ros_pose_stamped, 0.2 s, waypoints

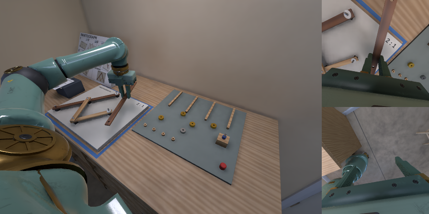R 380 -469 1098, 0 0 -100, 0 -100 0, 110. L 428 544 949, 0 0 -100, 55 -83 0, 19. Base. Camera 159 59 1309, 56 53 -63, 69 -73 0
right_pose: {position: {x: 0.3803, y: -0.4689, z: 1.0985}, orientation: {x: 1.000, y: 0.000, z: 0.000, w: 0.000}}
right_gripper: {position: 0.1100}
left_pose: {position: {x: 0.4278, y: 0.5439, z: 0.9486}, orientation: {x: -0.957, y: -0.289, z: -0.002, w: 0.001}}
left_gripper: {position: 0.0188}
base: {forward: 0.0000, left: 0.0000, turn_left: 0.000}

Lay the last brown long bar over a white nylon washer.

right_pose: {position: {x: 0.3805, y: -0.4693, z: 1.0981}, orientation: {x: 1.000, y: 0.000, z: 0.000, w: 0.000}}
left_pose: {position: {x: 0.4281, y: 0.5435, z: 0.9486}, orientation: {x: -0.957, y: -0.289, z: -0.001, w: 0.002}}
left_gripper: {position: 0.0000}
base: {forward: 0.0033, left: -0.0037, turn_left: 0.088}
